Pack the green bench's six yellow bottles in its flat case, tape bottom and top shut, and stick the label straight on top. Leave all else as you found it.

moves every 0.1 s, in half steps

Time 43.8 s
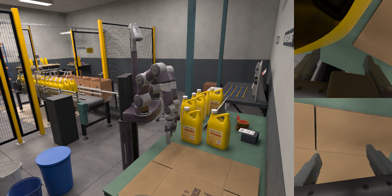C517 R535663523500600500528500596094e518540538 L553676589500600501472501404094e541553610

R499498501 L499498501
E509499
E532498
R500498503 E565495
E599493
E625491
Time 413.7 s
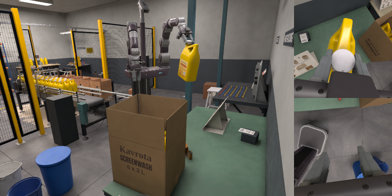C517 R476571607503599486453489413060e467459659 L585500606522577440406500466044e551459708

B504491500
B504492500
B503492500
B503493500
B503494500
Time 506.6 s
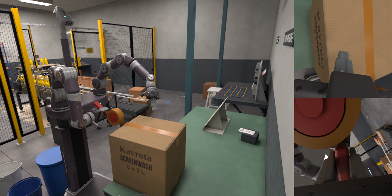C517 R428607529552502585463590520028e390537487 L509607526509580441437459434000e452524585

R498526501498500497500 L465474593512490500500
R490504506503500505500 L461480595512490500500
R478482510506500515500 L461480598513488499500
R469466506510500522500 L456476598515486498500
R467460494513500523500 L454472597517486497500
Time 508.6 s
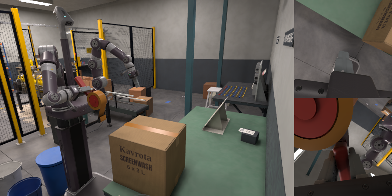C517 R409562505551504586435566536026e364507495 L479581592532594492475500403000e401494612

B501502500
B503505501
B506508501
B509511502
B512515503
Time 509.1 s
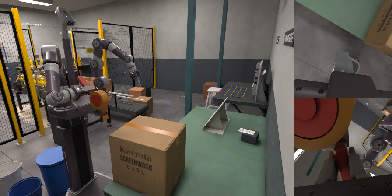C517 R413562507551504586435566536026e367507497 L483581594532594492475500403000e405494613

B515519503
B518522503
B520526504
R502498504498500496500 B522529505
B524532505
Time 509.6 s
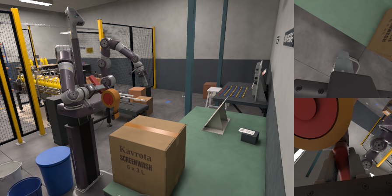C517 R430563514550504587434567535026e383507503 L498581602532594493477500403000e418494620

B526534505
B529537506
B531540506
B533543507
B535546507
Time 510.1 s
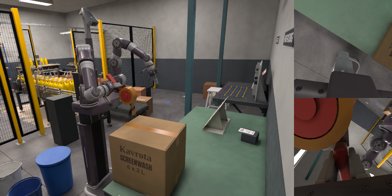C517 R455563526548504588434567533026e408507514 L522581616532594493479500402000e441494631

B537548508
B538550508
B540553508
B542554508
B543556509
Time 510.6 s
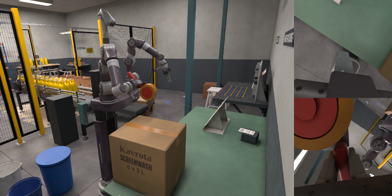C517 R488562543545504589433567531026e440507529 L552581634532594494482500402000e470494647

B544557509
B544559509
B545560509
B546561510
B547561510
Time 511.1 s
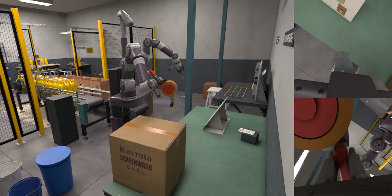C517 R525562563542504591432567529026e477507547 L586581657533594495485500401000e503494666

B548562510
B548562510
B548562510
B548562510
B547562509
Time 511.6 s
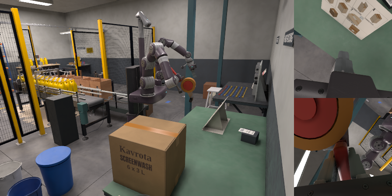C517 R564563586539504592431567526026e516507568 L621581682533594496489500401000e538494688

B547562509
B547562510
B546560510
B545559509
B544558509
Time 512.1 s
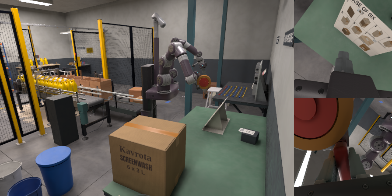C517 R600563609535504593430567524026e553507589 L654581707533595498492500400000e570494710

B543557509
B542554509
B541553508
B539551508
B537549508
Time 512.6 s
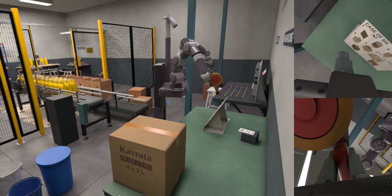C517 R632563631532504595429567522026e586507610 L682581730533595499495500400000e599494731

B535546507
B534544507
B532542506
B530539506
B527536506
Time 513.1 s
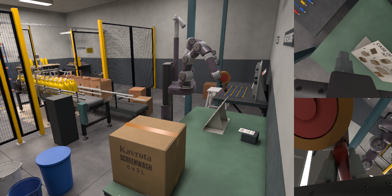C517 R656563648530504595429567520026e611507627 L704581749533595499498500400000e621494749

B525533505
B523530504
B521526504
B518523504
B515520504
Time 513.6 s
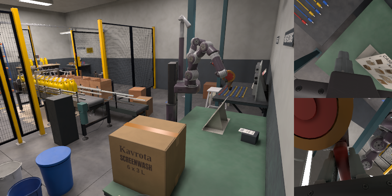C517 R671563660529504596428567519026e628507639 L718581761533595500499500400000e636494761

B513517503
B510513502
B508509501
B505506501
hold
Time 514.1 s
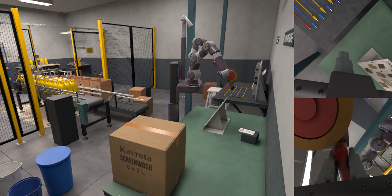C517 R677563665528504596428567518026e635507644 L723581766533595500500500400000e642494766

hold
hold
R498498501
R508506500497504497500
R527520499493510496500
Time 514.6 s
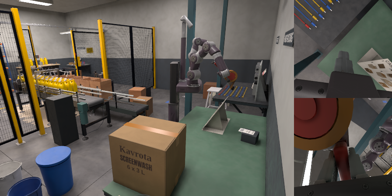C517 R678564664530505595429568519026e635508644 L723581766533594500500500400000e642494766

R546538494486518495500
R562554486478526495500
R575568472468534496500
R584578457458540499500e514504496
R586584442451544501500e515498500 Le504496499
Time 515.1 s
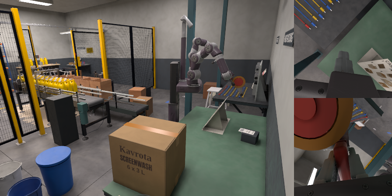C517 R697581657554527580435574519026e639510642 L723581766533594500500500400000e642493766

R578582428443544505500e507494511
R565578417437544510500e502490522
R548568409432542518500e498482532
R531560405431540522500e502480531 Le502500499
R516552405434538526500
